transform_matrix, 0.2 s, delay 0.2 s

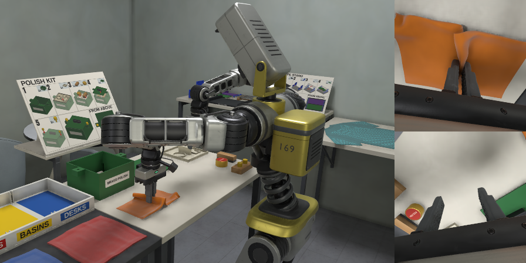R 370 -102 148, 0 0 -100, 42 91 0, 60. L 371 178 18, 0 0 -100, 0 100 0, 7. Base. Camera -426 1092 610, 54 -80 -27, -82 -57 4
right matrix: -0.906 0.424 0.000 0.370 0.424 0.906 0.003 -0.102 0.001 0.003 -1.000 0.148; gripper: 0.060
left matrix: -1.000 -0.002 0.002 0.371 -0.002 1.000 -0.002 0.178 -0.002 -0.002 -1.000 0.018; gripper: 0.007
base: 0.000 0.000 0.000

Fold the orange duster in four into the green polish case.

right matrix: -0.906 0.424 0.001 0.370 0.424 0.906 0.003 -0.102 0.001 0.003 -1.000 0.148
left matrix: -1.000 -0.002 0.003 0.371 -0.002 1.000 -0.002 0.178 -0.003 -0.002 -1.000 0.040
